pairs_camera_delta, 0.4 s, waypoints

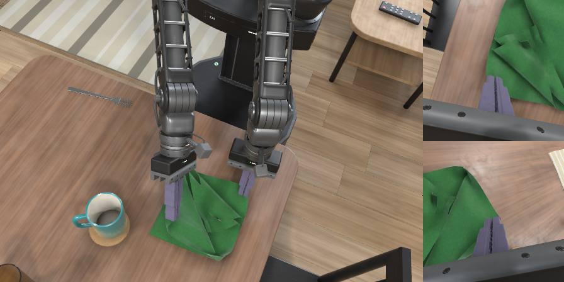R -86 161 855, -7 95 32, -46 25 -85, 2. L 81 119 944, -12 67 73, -95 -29 11, 2. Camera 904, 7 -52 -85

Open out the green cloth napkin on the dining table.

R: position x=-32 y=-64 z=-40 rotation rx=+5.9 ry=-2.0 rz=+0.8 grip=-2 | L: position x=+20 y=-7 z=-95 rotation rx=-10.3 ry=+15.2 rz=+15.0 grip=-2
